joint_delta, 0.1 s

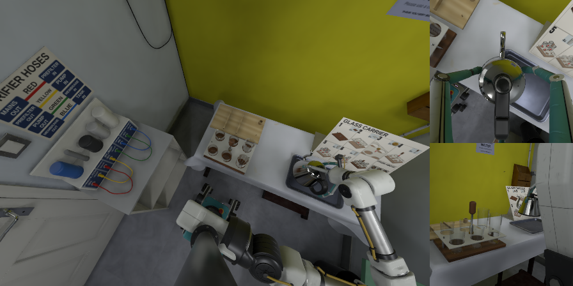R joints 129 85 -108 129 97 -81 129, 514 -364 193, 26 18 -95, 11 -98 -16, 146, tips 0 -56 199, 50 30 200, -108 64 182. Torso joints 255. Base. Camera 135 14 994, 31 18 -93, 48 -88 -1

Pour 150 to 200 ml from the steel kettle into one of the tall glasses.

R511492525501563478393485t500544492i445466484m555467519 B500500500
